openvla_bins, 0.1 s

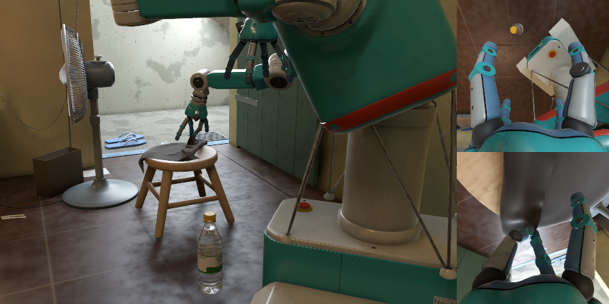R -134 -68 1599, -20 87 45, -72 -44 54, 0, tips 0 -6 126, 76 0 122, 0 2 126, -76 0 122. L 67 -172 966, 0 96 28, 33 -27 91, 126, tips 0 73 123, 73 0 123, 0 -73 123, -73 0 123. Camera 670, 1 -96 -28

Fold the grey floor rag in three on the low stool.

124 125 128 129 127 129 0 128 128 128 128 128 128 128 128 128 128 128 128 128 128 128 128 128 128 255 128 128 128 128 128 128 128 128 128 128 128 128
